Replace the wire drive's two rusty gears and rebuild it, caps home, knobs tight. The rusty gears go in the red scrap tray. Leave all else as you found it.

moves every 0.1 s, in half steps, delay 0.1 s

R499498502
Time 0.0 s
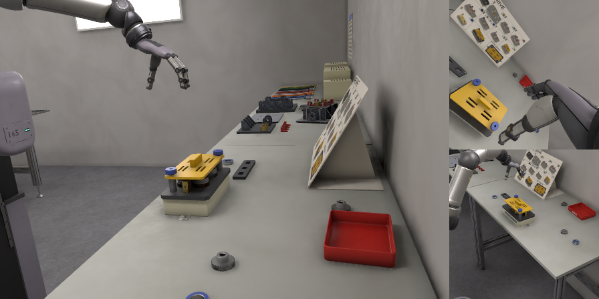C514 R463511481500600502595501469081t513490603i518589604m503589605r489590602e370457462

hold
Ri501500500r500491501
Rm501500500r500464495
Ri502500500m502500500r502446473
Rr502457456
Rr502480461
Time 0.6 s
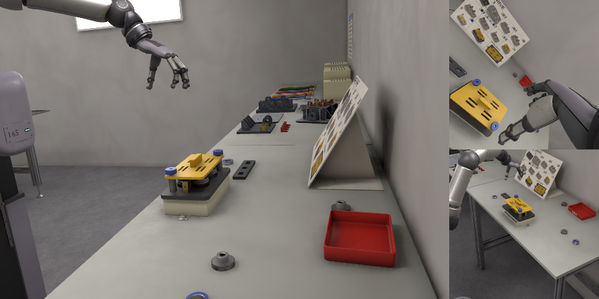C514 R463511481500600502595501469081t513490603i519589604m504589605r489553596e370457462

Rr501497479
hold
Rr500500497
R500500500
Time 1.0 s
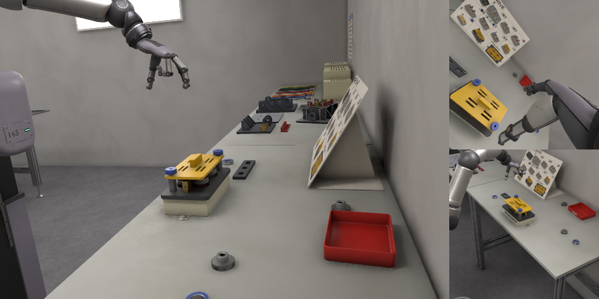C514 R463511481500600502595501469081t513489603i520589604m505589605r492534556e370457462

R501500498499500497500
R503498495498500496500
R508498491496502492500e499500494
R511496488495502489500e500500493
R516496484494502484500e500500490
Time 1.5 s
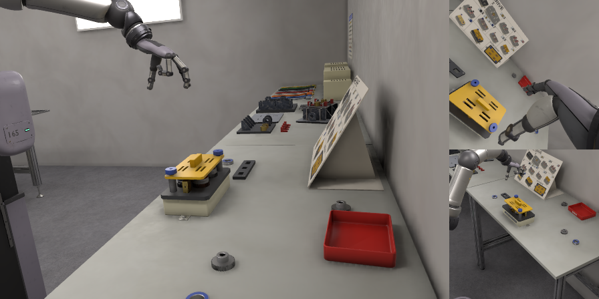C514 R464511479503600500595498468081t513489603i520589604m505589605r491533556e370457461

R520494482495502479500e498500489
R522492481494500477500e497500486
R526488484495498472500e497500483
R526486486496496471500e496500481
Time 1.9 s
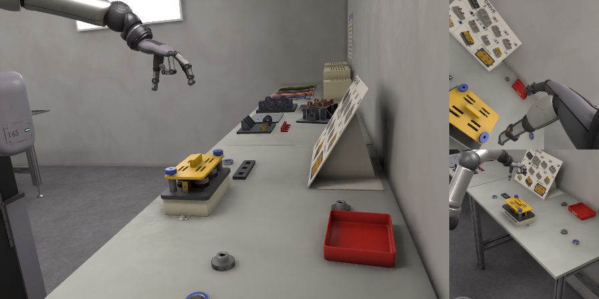C514 R467510476514599497594486468081t513489603i520589604m505589605r491533556e370457459

R527484492501494467500e496500478
R527482499504490466500e497500476
R527480506510484463500e496500473
R523478516516480465500e496502471
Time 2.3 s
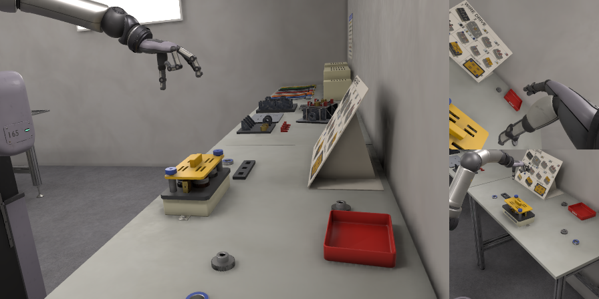C514 R472507475532595498591469471081t513489603i520589604m505589605r491533556e369457455

R518480527524474468500e494502467
R510480536531470472500e494504462
R497486544539466478500e492506458
R484492549544462489500e491508456
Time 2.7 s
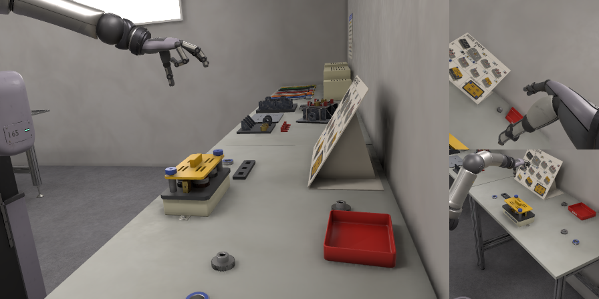C514 R476504478547587513587457478081t513489603i520589604m505589605r491533556e368457451

R465504551548458501500e491508453
R450516549546456514500e490510450
R433530542543458529500e490512447
R421544531537460542500e489516449
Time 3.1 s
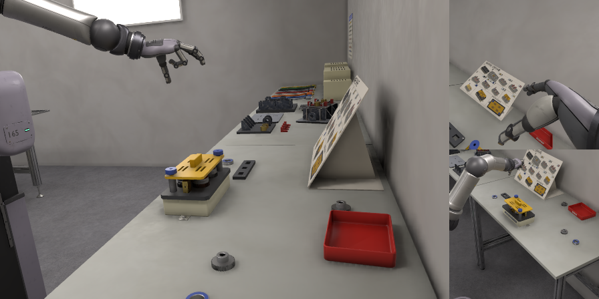C514 R470505488540578549591460489081t513489603i520589604m505589605r491533556e366459441

R408558518531466555500e488516451
R401570500520474564500e488518451
R397578484511484570500e486518452
R396586464498494574500e486520452
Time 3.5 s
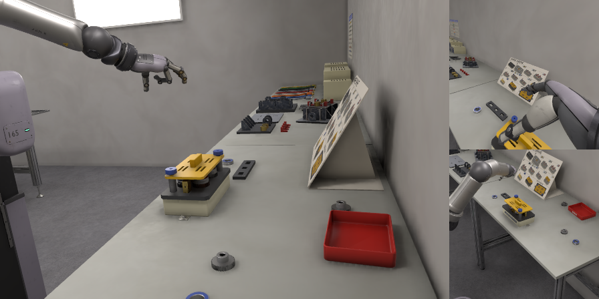C514 R455515491505575566600491503081t513489603i520589604m505589605r491533556e364461433

R400590444486504575500e485520454
R407590427475514573500e486520457
R415586411466524569500e485520458
R426580399458534559500e485522461
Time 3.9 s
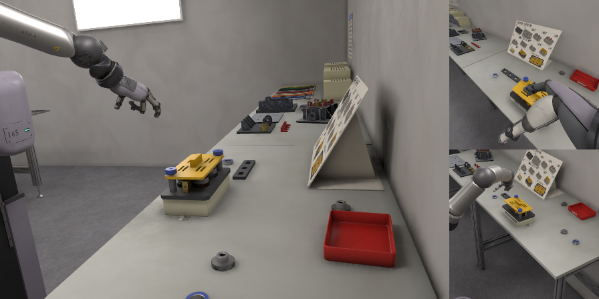C514 R437530482475575562595532499081t513489603i520589604m505589605r491533556e361465425

R437572390452542550500e483522464
R449562383447548539500e484522467
R458552380445552528500e485520468
R470540381443554517500e486520471
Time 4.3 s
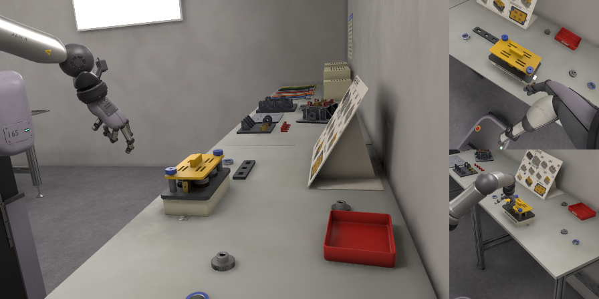C514 R427542463466581548578553467081t513489603i520589604m505589605r491533556e358469419

R479530382444556508500e486518474
R487520387446554497500e487518477
R491510395451552491500e487516479
R496500406454548486500e489516481
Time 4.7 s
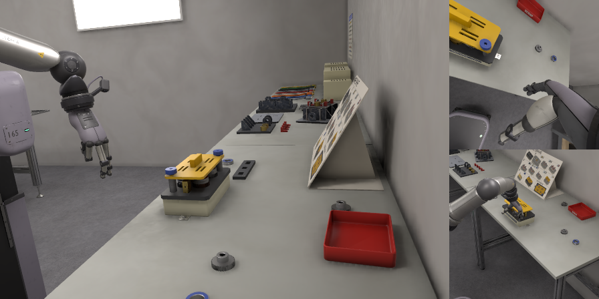C514 R423547445473590533562543434081t513489603i520589604m505589605r491533556e357471415

R498494417459544482500e490514483
R500490428463538480500e491514484
R503488439467532480500e492512487
R503486449473526482500e494510491
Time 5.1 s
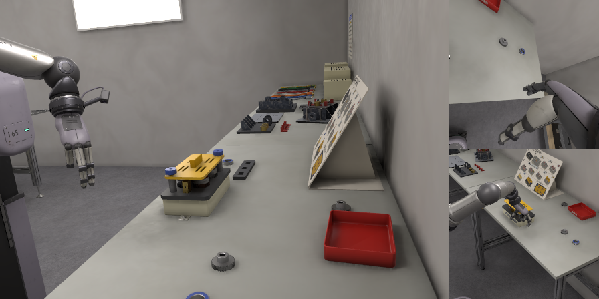C514 R423547428490599514542517411081t513489603i520589604m505589605r491533556e354474411

R504488462480520484500e496508492
R502490472485516487500e496504495
R501492484490510491500e498502496
hold
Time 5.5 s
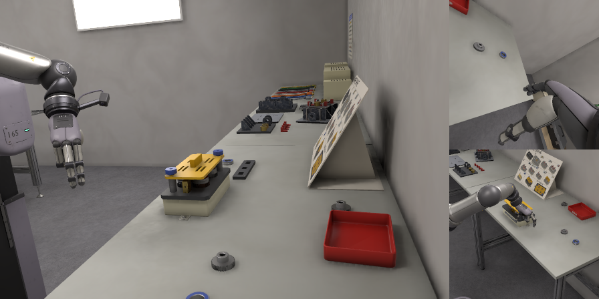C514 R423545421500600503532503405081t513489603i520589604m505589605r491533556e353475410

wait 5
R499498504
hold
hold
hold
hold
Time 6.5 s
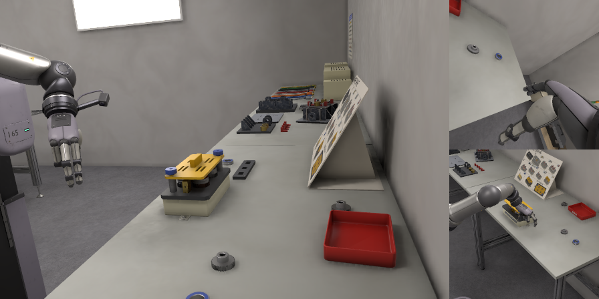C514 R423545420501600501531501405081t513489603i520589604m505589605r491533556e353475410

B502506501
B507517503
B512531506
B517543508
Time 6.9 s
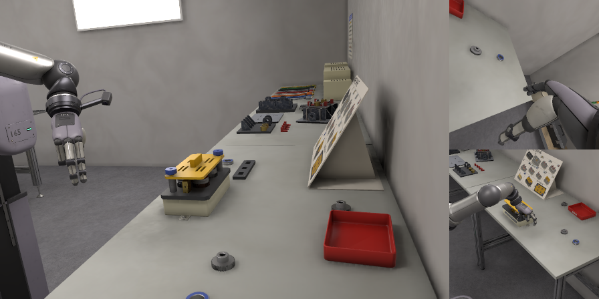C514 R427544425502600502531501405081t513489603i520589604m505589605r491533556e359475416

B520553509
B522558510
B522559511
B522557510
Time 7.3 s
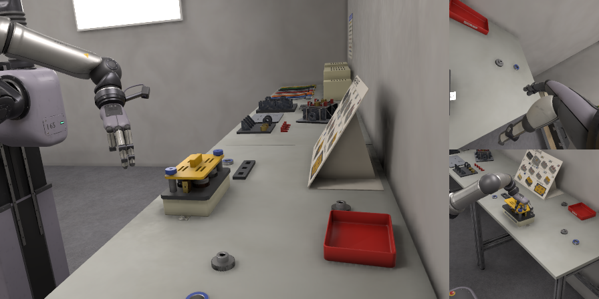C514 R446545449501600501534501406081t513489603i520589604m505589605r491533556e377475436

B520551509
B516542508
B511530506
B506517503
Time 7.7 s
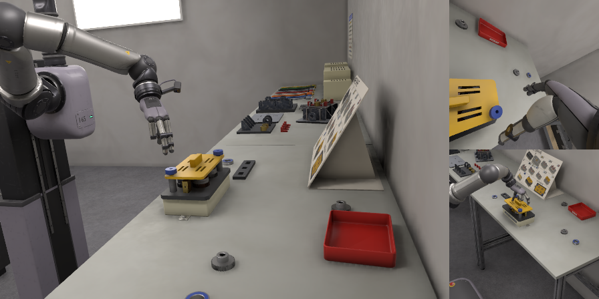C514 R461545467501600501536501407081t513489603i520589604m505589605r491533556e391475452

hold
hold
hold
hold
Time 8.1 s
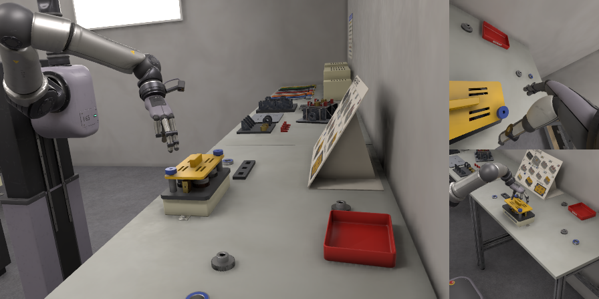C514 R461545467501600501536501407081t513489603i520589604m505589605r491533556e392475453

hold
R499526502t500504501i500494501m500496500
R497554498t500512501i500485501m500488500
R496572495t500511501m500488500
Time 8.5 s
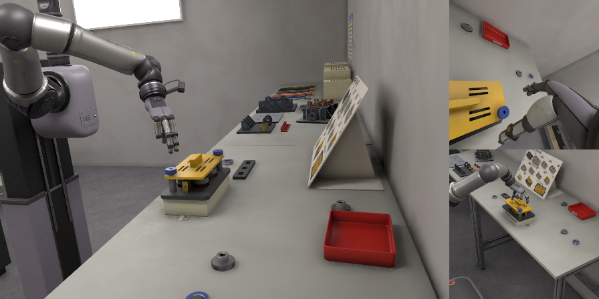C514 R461546467501600501536501407081t513492604i520585605m505587605r491533556e392475453

R497572498t500513500i500489500m500488500
R499558502t500511500i500490500m500488500
R499544502t500511500i500495500m500489500e518522495
R501526503t500506500i500495500m500495500e511516495
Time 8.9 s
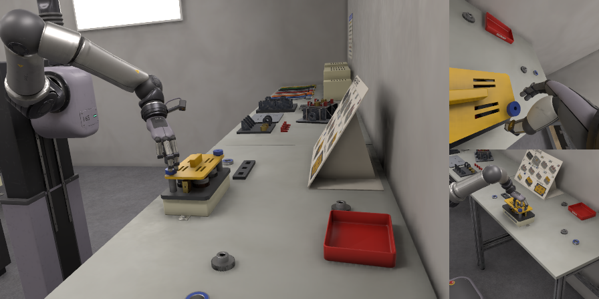C514 R460559466501600501536501407047t513509605i520568606m505569605r491533556e397479453

Rt500501500i500499500
Rt501512498i500493499m500495498r500500499
Rt500501500i500499500m500499500r500501500
Rt500510498i500494499m500494499r500500499
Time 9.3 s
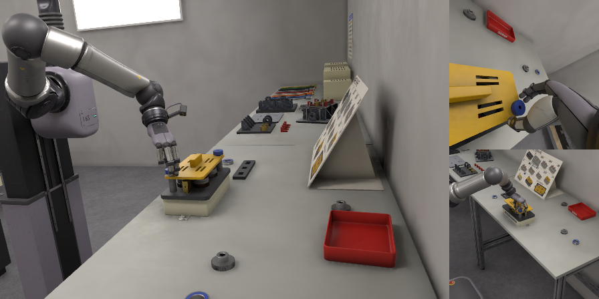C514 R461560466501600501536501407035t513517604i520564605m505565604r491534555e397480452

Rt499496501i500502501m500501501r500500501
Rt500503500i500495500m500496500
Rt500502501m500496501
Ri500494500
Rt500504500i500495500m500495500
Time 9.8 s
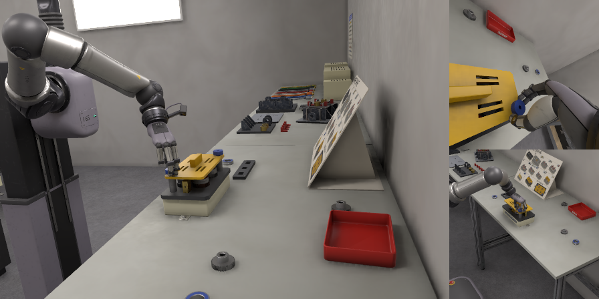C514 R461560466501600501536501407029t513519604i520560605m505561605r492534556e397480452

Rt500504500i500495500m500495500
Rt500504500i500499500m500495500
Rt499500500i500498500m500499500
Rt501512497i499493498m500495498r500500498
Rt502524491i498486496m500489495
Rt504533486i498482494m499484493r500500497
R499498502t504531486m499485493
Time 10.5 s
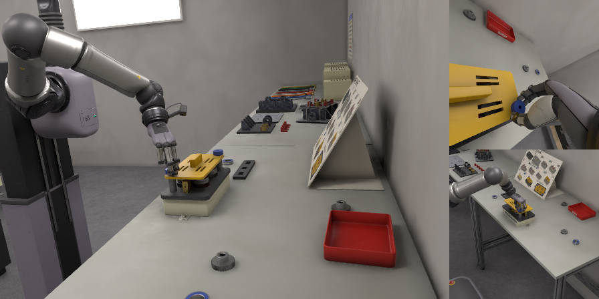C514 R461560466501600501536501407020t512523604i520556605m505556605r492534554e397480452

Rt504531486i497482494m499484493r500500498
R500498500500476500500r500500498
R500498500500436500500t505531486r500500498
R500498500500398500500
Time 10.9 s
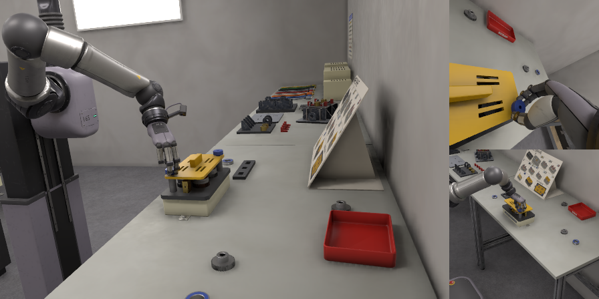C514 R461560466501600501539501408019t512523604i521555605m504555605r492534552e397480452

R499498502500376500500t504532485r500500498
R499500502500368500500e394544446
R499500504500366500500
R501500503499388497500t501532486i497482493r500501498e435524475
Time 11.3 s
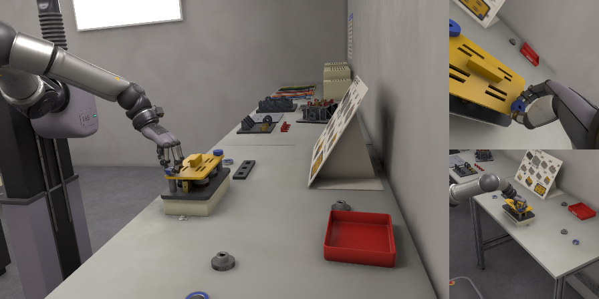C514 R461560466499600502585502448019t515523604i520555606m503554605r492534550e383484444

R501498503499428497500
hold
Rt500531486r500501499
hold
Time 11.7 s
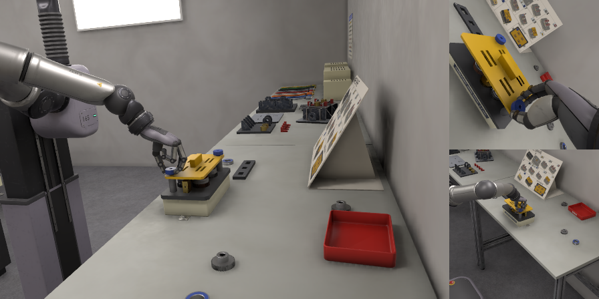C514 R461560466499600501600501495019t515524604i520555606m503554605r492535548e374487441

hold
R501500503t499524490i498486495m501489495
Rt500509498i499495499m501496499
Rt500499500i500501500m500501500
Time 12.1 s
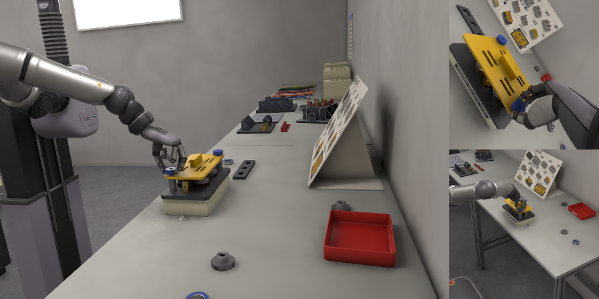C514 R461560467499600502600501496019t514523604i520555606m504554605r491536547e375487441

Rt501498500i500502500m499502500
Rt500498500i500503500m499503500
R502500501t500497500i500504500m500504500
R516500501t499490500i500510500m501511500r500499504
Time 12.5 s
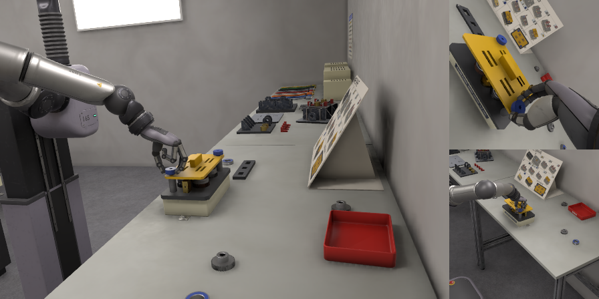C514 R461561467499600502600501495025t515520604i520558606m503557605r491536547e375487441

R529500500t499492500i500508500m502508500r500498505
R533500494t499495500i500505500r500498505
R527500485t499499500r500499504
R523498480r500500503
